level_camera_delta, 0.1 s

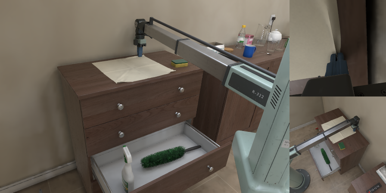R -25 441 1486, -1 100 0, -53 -1 85, 2. Camera 1355, 1 47 88, 100 -3 0

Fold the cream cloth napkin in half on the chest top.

R503482495503500502502
